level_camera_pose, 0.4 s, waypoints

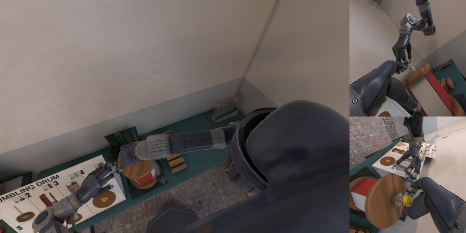R -170 597 252, -11 85 52, -93 10 -36, 28, tips 13 23 124, 21 64 125, 3 69 127, -10 40 66, -21 39 60. L -254 662 176, 56 61 55, -44 79 -43, 96, tips 15 12 123, 21 -106 124, 4 -106 125, -13 -107 122, -28 -104 102. Base. Camera 886, 0 79 61, 100 0 0
R458649313489585552407510464028t500500500i500500500m500500500r500500500l500500500 L436665294556561555456579457096t500500500i500500500m500500500r500500500l500500500 B500500500

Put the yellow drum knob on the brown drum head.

R457650312486583555407508464014t500514497i500498499m500491497r500501499l500500499
